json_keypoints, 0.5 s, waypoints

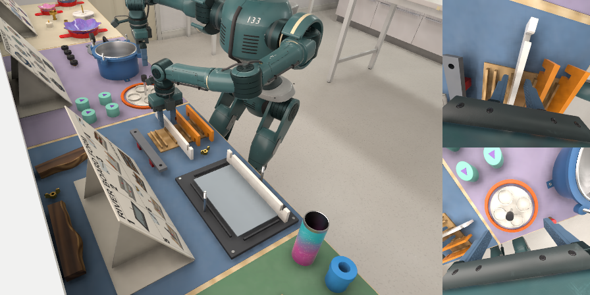R 317 -328 171, 0 0 -100, -44 -90 0, 110. L 424 -59 41, -1 0 -100, -97 26 1, 34. Base. Camera 1016 705 733, -58 -49 -65, -67 74 5
{"right": {"points": [316.5, -328.0, 291.0, 345.5, -270.1, 170.9, 287.8, -386.5, 171.1]}, "left": {"points": [424.3, -58.6, 161.2, 397.6, -51.7, 41.3, 449.4, -65.6, 41.0]}, "base": [0.0, 0.0, 0.000]}

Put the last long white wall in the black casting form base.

{"left": {"points": [424.1, -58.4, 155.5, 413.8, -56.0, 35.5, 433.1, -61.1, 35.4]}, "base": [0.0, 0.1, 0.000]}
